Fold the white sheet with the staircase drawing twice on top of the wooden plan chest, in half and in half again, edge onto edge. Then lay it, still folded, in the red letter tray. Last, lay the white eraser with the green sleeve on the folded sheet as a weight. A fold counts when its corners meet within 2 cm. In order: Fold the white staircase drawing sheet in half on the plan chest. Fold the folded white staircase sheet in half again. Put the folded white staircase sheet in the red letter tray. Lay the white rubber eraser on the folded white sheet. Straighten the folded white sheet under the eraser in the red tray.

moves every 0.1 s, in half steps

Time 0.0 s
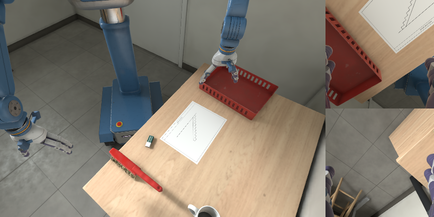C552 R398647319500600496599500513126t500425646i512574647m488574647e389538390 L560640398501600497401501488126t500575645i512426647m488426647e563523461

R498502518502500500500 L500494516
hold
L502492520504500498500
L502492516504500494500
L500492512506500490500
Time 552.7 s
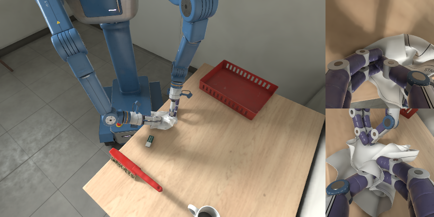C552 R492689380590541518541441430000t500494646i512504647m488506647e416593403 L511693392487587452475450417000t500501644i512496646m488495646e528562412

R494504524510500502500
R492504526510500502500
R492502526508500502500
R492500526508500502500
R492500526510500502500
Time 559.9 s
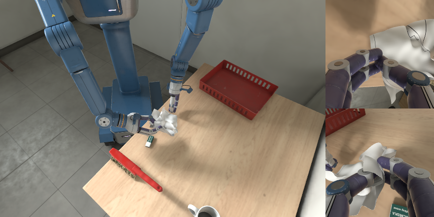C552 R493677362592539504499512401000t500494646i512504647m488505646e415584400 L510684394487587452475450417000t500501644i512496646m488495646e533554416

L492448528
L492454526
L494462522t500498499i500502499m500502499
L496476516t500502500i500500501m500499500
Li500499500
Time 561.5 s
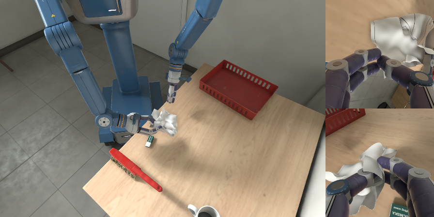C552 R493677362592539504499512401000t500494646i512504647m488505646e415584400 L509675400485584448486447417000t500508645i512491646m488490647e544549425

L500506522488474522500t500534501i500464500m500470501
L498508520490472522500t500526499m500474499
L496510516490472524500t500515498
L496510512492474526500
L496510510494476526500
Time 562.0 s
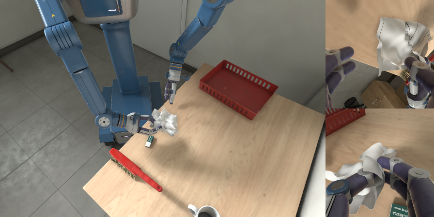C552 R493677362592539504499512401000t500494646i512504647m488505646e415584400 L508677403482576437519440422072t500545646i512456647m488456647e547560427

L494510510494476526500
L492510508494476528500
L494512506496476528500
L494510506496476524500
L496506506496484514500
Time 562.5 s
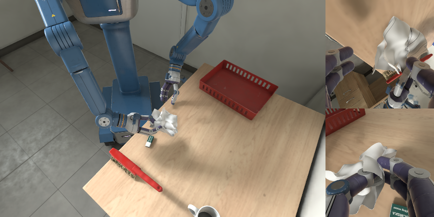C552 R493677362592539504499512401000t500494646i512504647m488505646e415584400 L506680404480568430550445433074t500546646i512455647m488455647e543569423

hold
L500500504500500502500
hold
L502498504
hold
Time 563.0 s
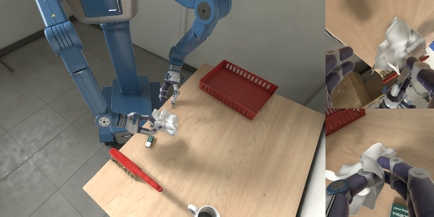C552 R493677362592539504499512401000t500494646i512504647m488505646e415584400 L506681404479567429553446434074t500546646i512455647m488455647e543570422

hold
L496504490492504496500t500495500i500505500m500505500
L494510476484506494500
L490512472482508494500t500499500i500501500m500500499
L490512472482508494500t500496500i500503500m500503500
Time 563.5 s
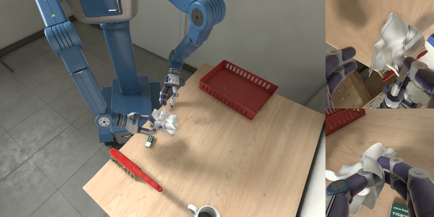C552 R493677362592539504499512401000t500494646i512504647m488505646e415584400 L505682400479561424549439437067t500542646i512459647m488458647e537574418

L490510472482508494500t500499500i500501500m500501500
L490508470484508496500t500495500i500504500m500504500
L493506468490504498500t500500499i500501500m500501500
L495506468t500501500
L497504468i500499500
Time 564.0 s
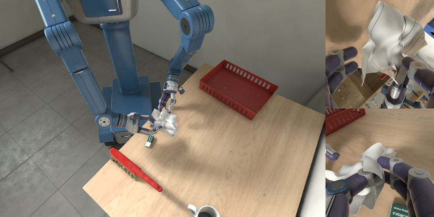C552 R493677362592539504499512401000t500494646i512504647m488505646e415584400 L502685391476553419544431442062t500540645i512461647m488461647e528579414

L497500468
L500500472
L500498478
L500498488
hold
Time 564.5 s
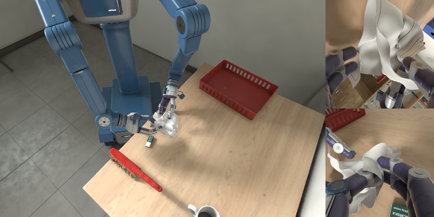C552 R493677362592539504499512401000t500494646i512504647m488505647e415584400 L502685383477553419544431442064t500541646i512460647m488461647e525577412

hold
hold
hold
hold
L498500504
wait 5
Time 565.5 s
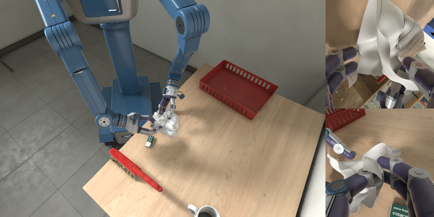C552 R493677362592539504499512401000t500494646i512504647m488505647e415584400 L502685383477553419544431442064t500541646i512460647m488461647e525577411

R500498510506502500500 L498500508
R500504510510504500500 L496500514
R500506510510504500500 L496498520
R498506512510504500500 L496498520
R498504512512506500500 L496500518
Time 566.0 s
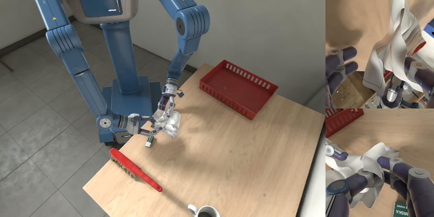C552 R493680362592539504496520402000t500494646i512504647m488504646e415587401 L501685387477553419544431442064t500541646i512460647m488461647e525578412

R498504512512506500500 L494500518
R498504512510504500500 L494500518
R498504512510504500500 L496500518
hold
L500498506
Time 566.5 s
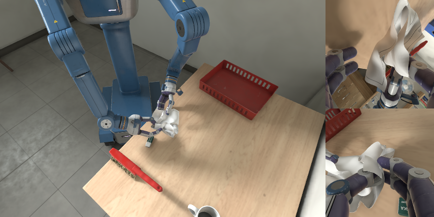C552 R493682363592539504492528404000t500494646i512504647m488504646e414591401 L500685390477553419544431442064t500541646i512460647m488461647e525579412

hold
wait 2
L500498500t500495500i500505500m500505500
R498492510 L502500500
L502500498t500495500i500505500m500505500
L502498498t500495500i500505500m500505500
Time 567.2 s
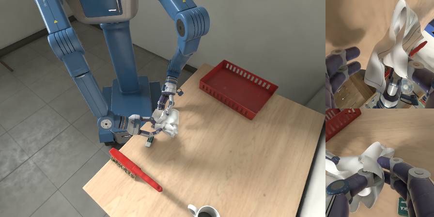C552 R493682363592539504492528404000t500494646i512504647m488504646e414591401 L501685389477553419544431442054t500536646i512465647m488465647e525579412

L500498498t500495500i500505500m500505500
L502498498t500495500i500505500m500505500
Lt500495500i500505500m500505500
L502498498t500495500i500505500m500505500
Lt500495500i500505500m500505500
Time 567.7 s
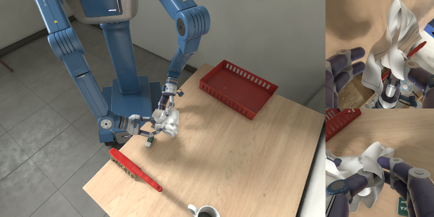C552 R493683363592539504492528404000t500494646i512504647m488504646e414591401 L501685388477553419544431443041t500530646i512471647m488472647e525579412

L500498498t500495500i500505500m500505500
L500498498t500495500i500505500m500505500
L502498498t500495500i500505500m500505500
L502498498t500495500i500505500m500505500
L502498498t500495500i500505500m500505500
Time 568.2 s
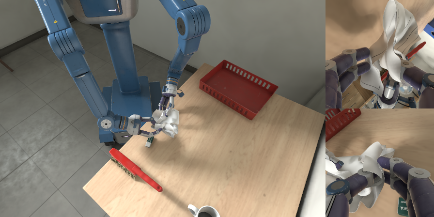C552 R493682363592539504492528404000t500494646i512504647m488504646e414591401 L501685387477553419544431442024t500521646i512479647m488480647e525578412

Lt500495500i500505500m500505500
Lt500495500i500505500m500505500
Lt500495500i500505500m500505500
Lt500495500i500505500m500505500
Lt500495500i500505500m500505500
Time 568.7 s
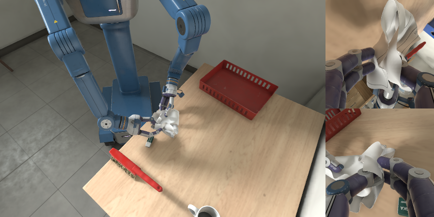C552 R493682363592539504492528404000t500494646i512504647m488504646e414591401 L502685386477553419544431442010t500514646i512486647m488487647e525578412

Lt500495500i500506500m500505500
Lt500494500i500506500m500506500
Lt500494500i500506500m500506500
Lt500494500i500506500m500506500
Lt500493499i500507499m500506499
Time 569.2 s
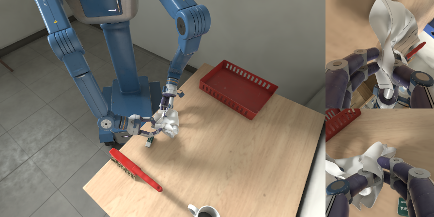C552 R493682363592539504492528404000t500494646i512504647m488505647e414591401 L502685386477553419544431442000t500508647i512492648m488493647e525578412

Lt500493499i500508499m500507499
Lt500495498i500505498m500504499
Lt500490495i500508496m500508497
Lt500485493i500512495m500511495
Lt500484493i500512495m500512495
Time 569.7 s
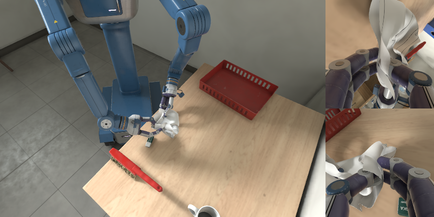C552 R493683363592539504492528404000t500494646i512504647m488505647e414591401 L502685386477553419544431442000t500507647i512494648m488495648e525578412

hold
hold
R498486508488494498500 L498500500498506490500
R496482508476490498500 L496502498494510480500
R496480508470488498500 L494504496492512478500
R496480508470486498500 L494504496492512478500
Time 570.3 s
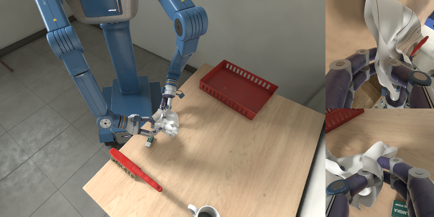C552 R493681362592539504499511401000t500494646i512504647m488505647e415589401 L501686385477553418531424443000t500507647i512494648m488495648e523579411

R498480506470486498500 L494504496494512478500
R496482508470486498500 L494504498494510478500
R496484512470486498500 L494504498492510478500
R496484512470486496500 L496504498492512478500
R498486512470486496500 L496504498494512478500
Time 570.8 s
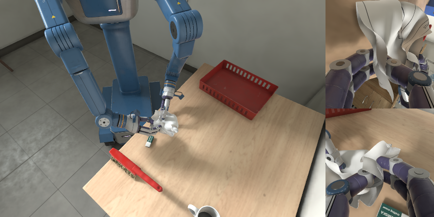C552 R492678362592539504510486402000t500494646i512504647m488505647e415586400 L500687384479552417511417446000t500507647i512495648m488495648e520581410

R498488512470484498500 L496506498494512478500
R498488514472484498500 L496508500494510478500
R498490514472484498500 L496508500494510476500
R498490514472484498500 L496508500492510476500
R496488514472486498500 L498506500494510480500
